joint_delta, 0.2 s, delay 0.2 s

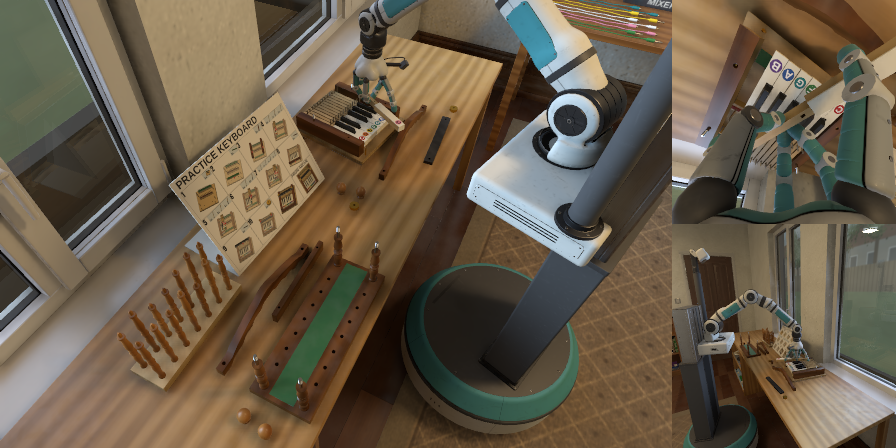R joints 4 50 83 1 48 -82, 674 -41 139, -1 1 -100, 21 98 0, 6, tips 0 -11 145, 90 -29 145, 6 9 146, -6 9 145, -89 -29 145. Torso joints 672. Base. Camera -118 919 1017, 44 -45 -77, -71 -70 0

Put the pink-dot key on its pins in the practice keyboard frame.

R526657208497635306504t500525482i500500500m487480483r512481485l500500500 B500500500
